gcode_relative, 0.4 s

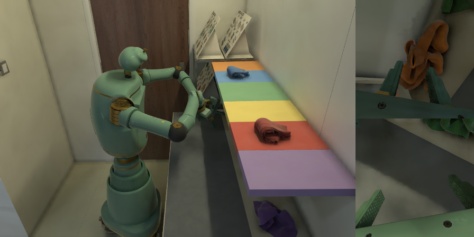R 526 -48 989, 33 28 -90, 65 -76 1, 110. L 682 175 945, 93 1 -37, -37 -13 -92, 40. Base. Camera 396 -1387 1767, -3 87 -49, 100 1 -3

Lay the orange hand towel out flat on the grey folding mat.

T1 G91 G1 X3.5 Y-3.4 Z-3.0 A0.5 B-0.3 C0.5 S110.0
T2 G91 G1 X19.4 Y-5.7 Z-8.0 A6.5 B-3.5 C-3.6 S33.9
